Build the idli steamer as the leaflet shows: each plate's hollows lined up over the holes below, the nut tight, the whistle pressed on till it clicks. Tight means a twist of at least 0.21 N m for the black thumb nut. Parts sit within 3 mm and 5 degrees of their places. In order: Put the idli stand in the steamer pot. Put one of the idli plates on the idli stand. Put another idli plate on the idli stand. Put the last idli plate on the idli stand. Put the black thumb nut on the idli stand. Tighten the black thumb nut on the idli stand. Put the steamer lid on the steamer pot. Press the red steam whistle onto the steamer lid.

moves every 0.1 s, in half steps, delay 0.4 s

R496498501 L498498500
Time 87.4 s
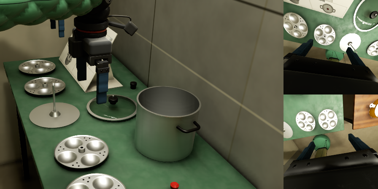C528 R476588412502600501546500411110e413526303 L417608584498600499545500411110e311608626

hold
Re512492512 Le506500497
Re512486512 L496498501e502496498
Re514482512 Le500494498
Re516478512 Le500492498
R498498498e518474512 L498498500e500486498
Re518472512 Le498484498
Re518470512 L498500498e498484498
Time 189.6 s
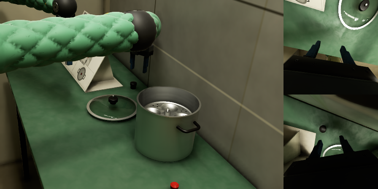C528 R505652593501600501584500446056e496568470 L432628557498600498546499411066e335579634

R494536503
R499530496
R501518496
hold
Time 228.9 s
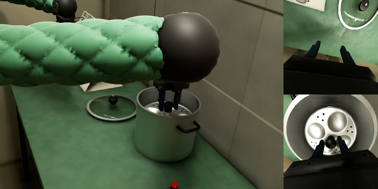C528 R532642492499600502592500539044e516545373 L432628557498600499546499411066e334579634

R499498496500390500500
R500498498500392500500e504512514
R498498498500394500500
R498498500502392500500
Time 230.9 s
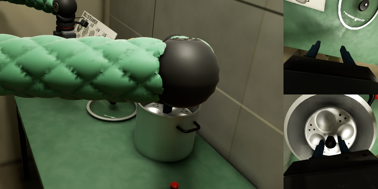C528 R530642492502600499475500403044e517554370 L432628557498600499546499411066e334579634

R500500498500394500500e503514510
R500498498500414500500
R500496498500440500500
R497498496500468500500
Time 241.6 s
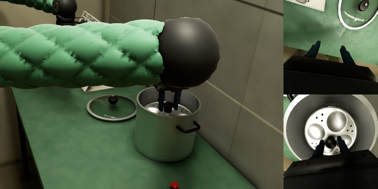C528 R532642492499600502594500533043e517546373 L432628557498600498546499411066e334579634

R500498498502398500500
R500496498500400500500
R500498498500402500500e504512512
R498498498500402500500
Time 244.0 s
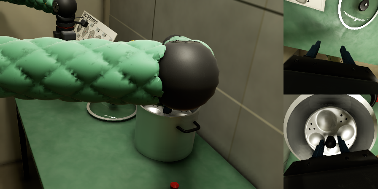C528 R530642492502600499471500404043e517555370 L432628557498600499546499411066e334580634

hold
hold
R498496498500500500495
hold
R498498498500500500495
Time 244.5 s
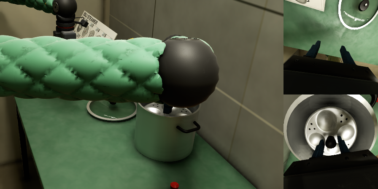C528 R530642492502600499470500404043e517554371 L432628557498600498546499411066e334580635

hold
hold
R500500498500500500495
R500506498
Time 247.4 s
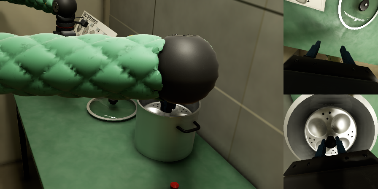C528 R530642493501600498416500446031e517553371 L432628557498600498546499411066e334579634

hold
R499508496500540500500
R499508496500572500500e502500516
R499508496500552500500e502500516
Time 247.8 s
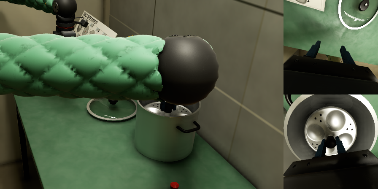C528 R530642493500600498403500477031e517553371 L432628557498600498546499411066e334579634

Re503512510
R497508496500504500500
hold
hold
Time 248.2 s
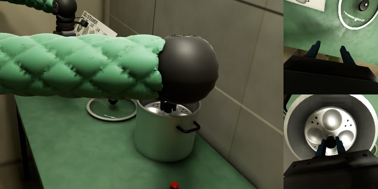C528 R530642494500600498400500504031e517552371 L432628557498600498546499411066e334579634

R499508496500540500500
R499508496500572500500
R497508496500554500500
hold
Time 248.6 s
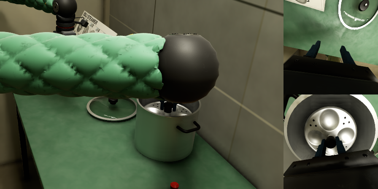C528 R530642494499600498401500512031e517552371 L432628557498600498546499411066e334579634

Re502502516
hold
hold
R497508496500540500500
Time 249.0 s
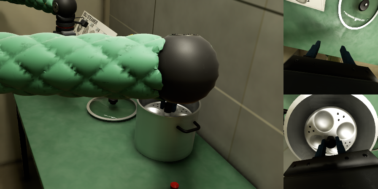C528 R531642494499600498410500544031e517553371 L432628557498600498546499411066e334579634

R497508496500572500500
R497508496500554500500
hold
hold
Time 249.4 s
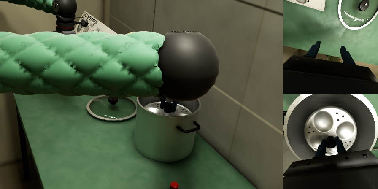C528 R531642494499600498411500545031e517551371 L432628557498600498546499411066e334579634

hold
R497508496500540500500
R497508496500574500500e503500518
R497508496498552500500e503498520
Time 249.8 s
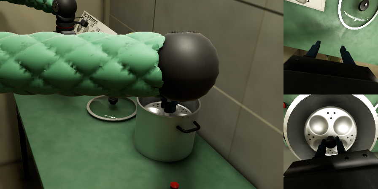C528 R531642494498600499431500573031e517551371 L432628557498600498546499411066e334579634

R497506496498522500500e504510514
R497506496500506500500
hold
R497506496500508500500
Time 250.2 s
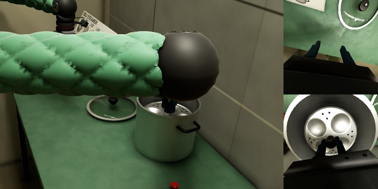C528 R532642494498600500453500588031e517551371 L432628557498600498546499411066e334579634

R497506496500540500500
R497506496500570500500e502502516
R497506496500554500500
hold
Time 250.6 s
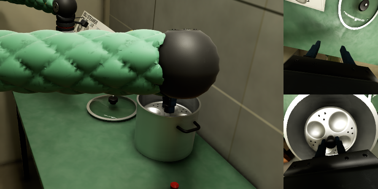C528 R532643494498600499461500592031e517551372 L432628557498600498546499411066e334579634

hold
hold
R500504498500542500500
R500504498500574500500
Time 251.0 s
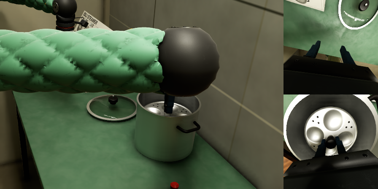C528 R532643494498600500493500600031e517550372 L432628557498600498546499411066e334579634

R500504498500554500505
R499502496500520500500
R497502496500506500505
hold
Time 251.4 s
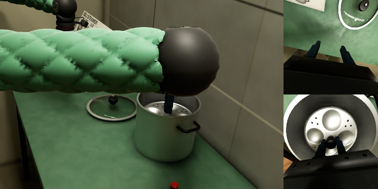C528 R532643494498600500506500600032e517550372 L432628557498600498546499411066e334579634

hold
hold
hold
hold
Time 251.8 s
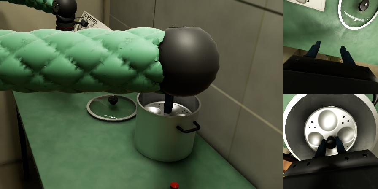C528 R532643493498600501529500596031e517550372 L432628557498600498546499411066e334579634

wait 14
R499502496500500500490
hold
R497504496
R497508496
R497510496
R497512496
hold
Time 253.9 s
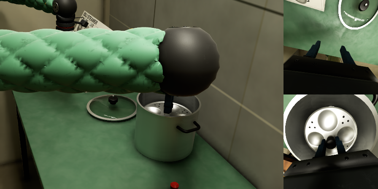C528 R532643493498600501529500596031e517550372 L432628557498600498546499411066e334579634

hold
R497512496500514500500
R497512496500526500500e503504518
R497512496500522500500
hold
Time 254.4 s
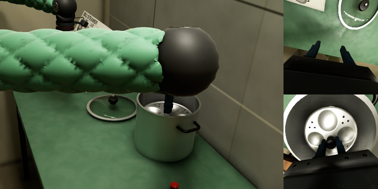C528 R532643493498600501529500596030e517550372 L432628557498600498546499411066e334579634

hold
hold
hold
hold
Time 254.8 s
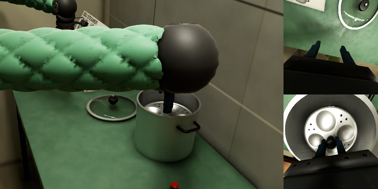C528 R532643493499600501539500592030e517549373 L432628557498600499546499411066e334580634

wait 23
R497512496500512502500
R497512496500522502500
R499512496500526502500
R499512496500526500500
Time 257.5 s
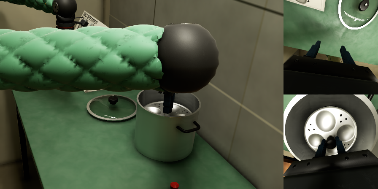C528 R532643493499600501540500592030e517549373 L432628557498600498546499411066e334580634

R497512496500520500500
hold
hold
hold
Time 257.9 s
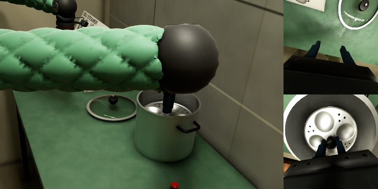C528 R533643493498600501549500587030e517549373 L432628557498600498546499411066e334580634

hold
hold
hold
hold
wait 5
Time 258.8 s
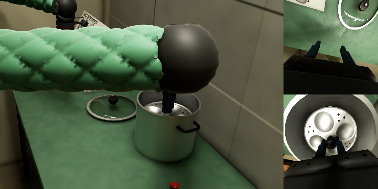C528 R533643493498600501555500583030e517549373 L432628557498600498546499411066e334580634

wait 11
R499510496
R499508496
R499504496
R499502496
R497498496
R497496496
R497496496500500500500
hold
R497496496500496500500
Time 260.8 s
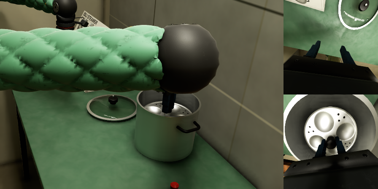C528 R533643493498600501556500583030e517549372 L432628557498600498546499411066e334580634

R497496496500494500500
R498496498500492500500
R500496498500490500500
R500496498500490500500
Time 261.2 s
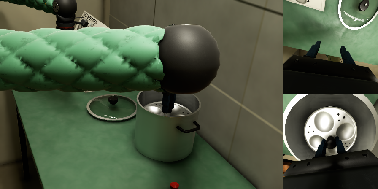C528 R532643493498600501556500583030e517549372 L432628557498600498546499411066e334580635

R500496498500490500500
R498496498500490500500
R498496498500490500500
R498496498500492500500
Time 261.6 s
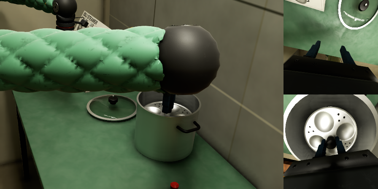C528 R532643493498600501550500586030e517549372 L432628557498600499546499411066e334579634

R500496498500492500500
hold
hold
R497496496500498500500
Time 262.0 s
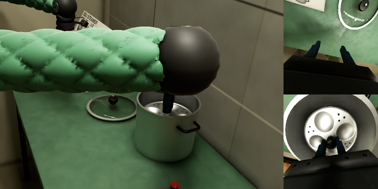C528 R532643493498600501545500589030e517549372 L432628557498600498546499411066e334579634

hold
hold
hold
hold
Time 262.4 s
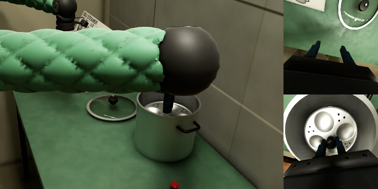C528 R532643493498600501541500591030e517549372 L432628557498600498546499411066e334579635

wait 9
R500496498500500500520
hold
hold
hold
hold
hold
hold
hold
hold
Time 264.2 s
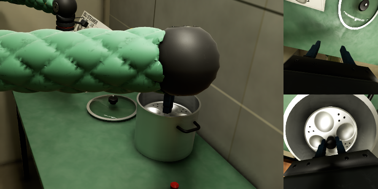C528 R532643493498600501541500591039e517549372 L432628557498600498546499411066e334580634

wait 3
R497490496 L508500497
R497478496 L518504495
R499460496e499484510 L533510491
R499448496 L549516491
R499438496 L567524490
R499440492 L579530486
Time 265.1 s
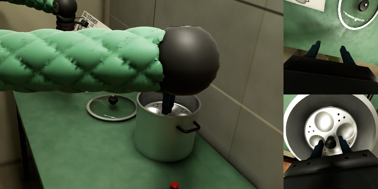C528 R532642493498600501541500591050e517549372 L433629557498600498546499411066e335580634

R501450480 L587532485e590520481
R503464463 L589530485
R502478447 L589528485
R503488439 L585532486
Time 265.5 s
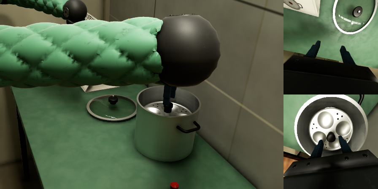C528 R532632493498600501541500591050e516544370 L444633555498600498546499411066e345582633

R503494437 L579540486
R502494443e490506461 L567546490
R500494460e493500477 L544550494
R498494476 L522550499
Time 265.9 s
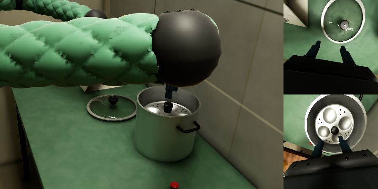C528 R533624486498600501541500591050e514541362 L463640553498600498546500411066e364586629

L510538501
R498496498 L504522501
L500510500
hold
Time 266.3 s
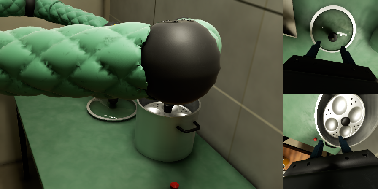C528 R534624474498600501541500591050e510541351 L478651550497600499546500411066e376592623

hold
hold
R496496501 L498496500
hold
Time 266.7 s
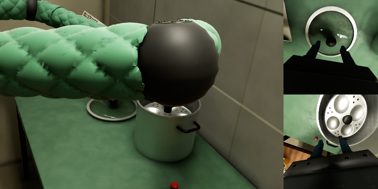C528 R534624473498600501541500591050e510541350 L480657550498600499546500411066e377595622

R496496503
R494496503
R494496503
hold
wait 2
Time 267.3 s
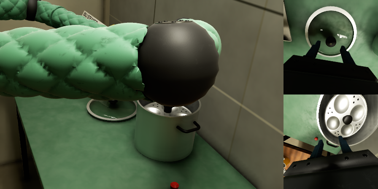C528 R534623473498600501541500591050e510541350 L480657550498600499546500411066e377595622

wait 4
R498496498 L498498500
R499498492 L498504500
R499498482 L498512500
R501500465 L498522498
R503500449 L500526498
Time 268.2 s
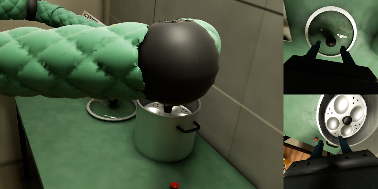C528 R534623473498600501541500591050e510541350 L480657550498600499546500411066e377595622

R504502429 L500528500
R504504415 L498528500
R503508409e472518435 L498524500
R503514413e471516440 L498516500
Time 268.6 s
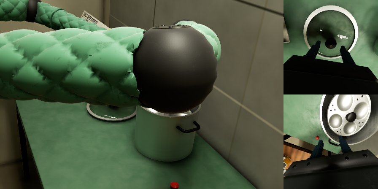C528 R534624467498600501541500591050e509542346 L480661550498600499546500411066e377597622

R501528427 L498508502
R500548441
R500564462
R498578472
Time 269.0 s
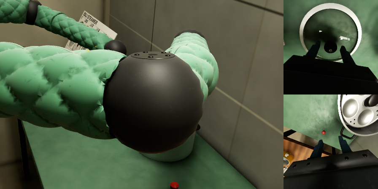C528 R536626449498600501541500591050e502546330 L480667550498600499546500411066e377599621

R497574482e510522511
R496562488
R497552494
R497552494
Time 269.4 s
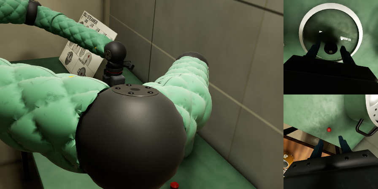C528 R536638437498600501541500591050e497552320 L480668550498600499546500411066e377600621

R498548498
R498548498
R498546500e516514524
R498542500e516510526 Le510498497
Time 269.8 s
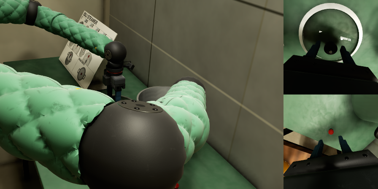C528 R536651435498600501541500591050e497557319 L480668550498600499546500411066e377600621

R498530500
R498518500
R498508500
hold
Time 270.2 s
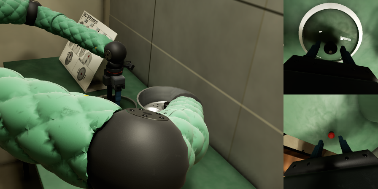C528 R536664434498600501541500591050e499560322 L480668550498600499546500411066e377600621

hold
hold
hold
hold
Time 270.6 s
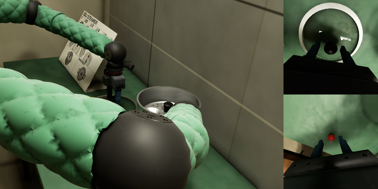C528 R536668434498600501541500591050e500562323 L480668550498600499546500411066e377599621

hold
hold
L498498500500500500460
L498498500500500500460
L498498500500500500460
L496496501500500500460
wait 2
L498496500
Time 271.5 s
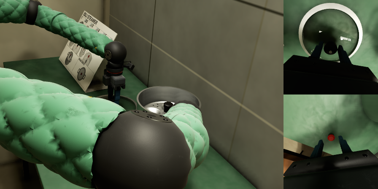C528 R537668434498600501541500591050e500562323 L480668550498600499546500411040e378599621

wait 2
R498502500
R498508500
R498514500
R498520502
R498524502
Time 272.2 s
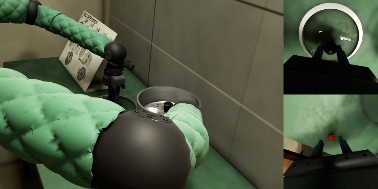C528 R537668435498600501541500591050e500562323 L480668550498600499546500411039e377599621

R496522501
R496514501
R498508500
R498504500
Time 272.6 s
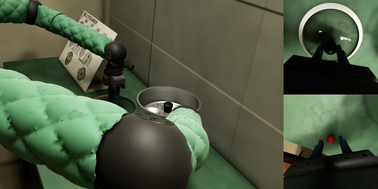C528 R537673435498600501541500591050e501563324 L480668550498600499546500411039e377599621

hold
hold
R498496500500500500460
R498496500500500500460
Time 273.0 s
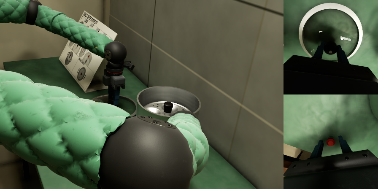C528 R537676435498600501541500591050e501565325 L480668550498600499546500411039e378599621

R498496500500500500460
R498496500500500500465
hold
hold
hold
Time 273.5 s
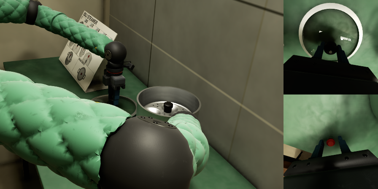C528 R537677435498600501541500591036e502565325 L480668550498600499546500411039e378599621

hold
R496488501 L498490500
R496476501 L498482500
R498458500e503484506 L498468500
R498444500 L498454500
R496430501 L498436500
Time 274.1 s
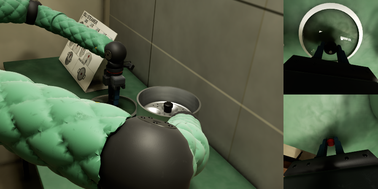C528 R537677435498600501541500591024e502565325 L480668550498600499546500411039e377599621

R496426501 L496426501
R498422500 L500418498
R498422500e498474500 L501412496
R498422500 L505414493
